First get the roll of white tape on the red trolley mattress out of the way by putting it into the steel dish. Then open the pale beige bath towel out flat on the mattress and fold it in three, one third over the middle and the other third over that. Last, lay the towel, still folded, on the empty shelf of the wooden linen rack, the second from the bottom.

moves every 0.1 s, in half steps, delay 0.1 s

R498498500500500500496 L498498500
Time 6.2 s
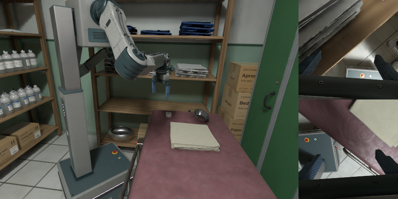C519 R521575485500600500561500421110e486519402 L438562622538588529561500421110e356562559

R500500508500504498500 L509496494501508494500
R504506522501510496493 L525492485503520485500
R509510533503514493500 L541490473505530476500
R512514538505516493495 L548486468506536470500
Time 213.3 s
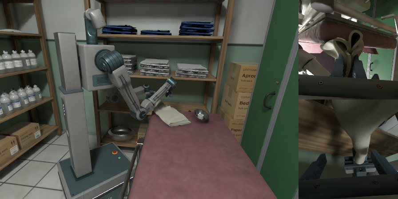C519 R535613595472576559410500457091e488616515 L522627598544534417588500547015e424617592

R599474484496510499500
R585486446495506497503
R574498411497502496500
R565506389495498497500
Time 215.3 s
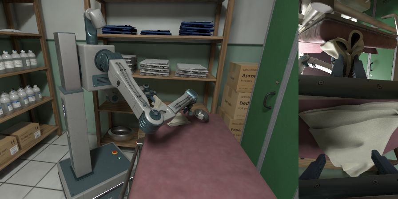C519 R556619513480579558406500467094e506583415 L522627598544534417588500547015e424617592

hold
hold
R498502498
hold
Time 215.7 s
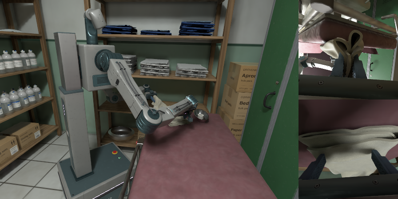C519 R556626509480579559405500467094e504582412 L522627598544534417588500547015e424617592

L498498500
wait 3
R496496501
hold
hold
R498496500
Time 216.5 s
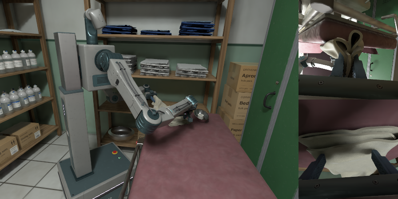C519 R556626509480579558405500467094e504583412 L522627598544534417588500547015e424617592

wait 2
R498498500
R498500500
R498504500
R498504500
R498506500500500500497
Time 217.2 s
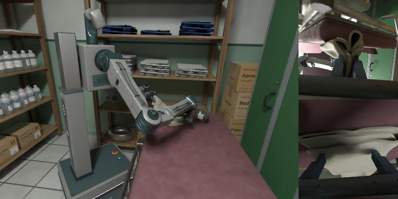C519 R556627509480579558405500467094e503583413 L522627598544534417588500547015e424617593

R498506500500500500509
R498506500500500500490
R498506498
R498504498500500500490
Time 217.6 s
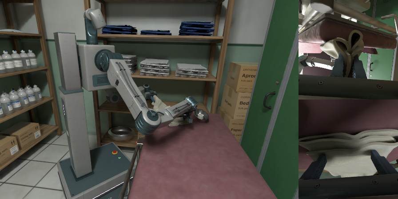C519 R556628509480579558405500467092e503584413 L522627598544534417588500547015e424617593

hold
hold
R498502500
R498504500
hold
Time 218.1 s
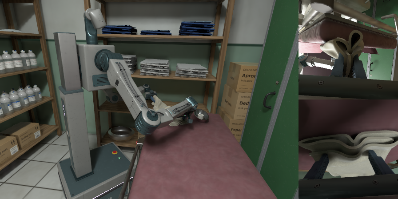C519 R556628509480578559405500467082e503584413 L522627598544534417588500547015e424617593

R498504500500500500490
hold
R498502500500500500497
R498504500
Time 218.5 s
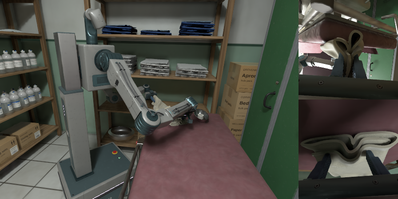C519 R556628509480578559406500467072e503585414 L522627598544534417588500547015e424617593

hold
hold
R498504498498500500490
hold
R498504498498500500497
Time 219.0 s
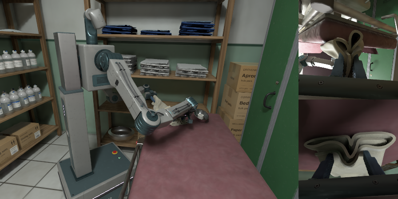C519 R556628509480578559406500467060e503585414 L522627598544534417588500547015e424617592

hold
hold
R498504500
R498504500500500498490
hold
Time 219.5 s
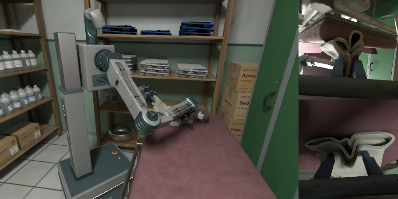C519 R556628509479578559406500467057e503585414 L522627598544534417588500547015e424617593

hold
hold
R498504500498500500500
hold
hold
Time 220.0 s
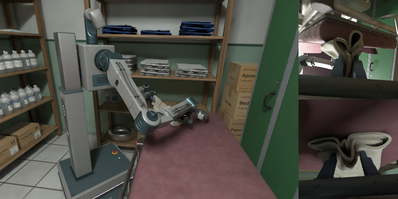C519 R556628509480578559406500467047e503585414 L522627598544534417588500547015e424617592

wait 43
R498506498500500500490
R498504498500500500490
R498504498500500500490
hold
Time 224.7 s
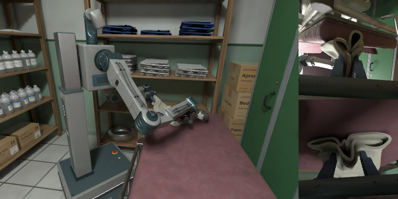C519 R556628509480578559406500467047e503585414 L522627598544534417588500547015e424617592

R498504500498500500490
R498504500498500500496
hold
hold
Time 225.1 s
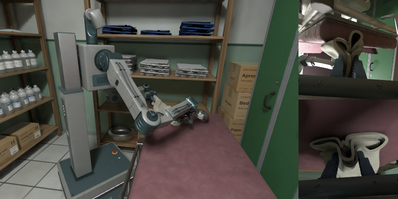C519 R556628509479578559406500467038e503585414 L522627598544534417588500547015e424617592

hold
hold
hold
hold
R496506499500500498490
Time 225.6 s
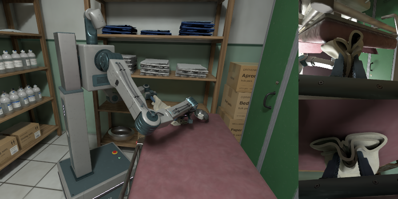C519 R556628509479578559406500467035e503585414 L522627598544534417588500547015e424617592

hold
R498504498498500500496
R498504498498500500500
R498504500498500500490
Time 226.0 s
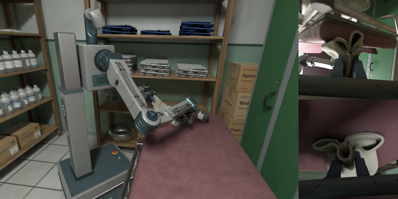C519 R556628509480578559406500467024e503585414 L522627598544534417588500547015e424617592

R498506500498500500490
R498506498498500498491
R498504498500500498491
hold
